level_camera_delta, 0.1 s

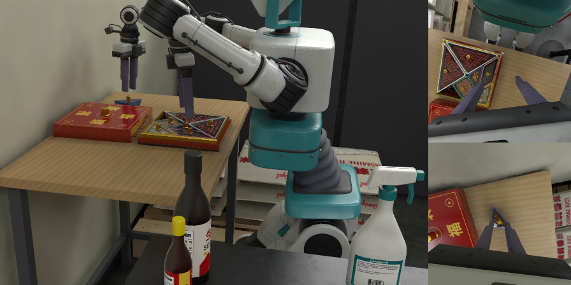R -296 482 1808, -5 100 3, 51 0 86, 32. L -66 433 1405, 9 100 3, 21 1 -98, 91. Base. Camera 562, 1 36 93, 100 -3 0

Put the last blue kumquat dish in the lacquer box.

R500500500 L505496460499500500517
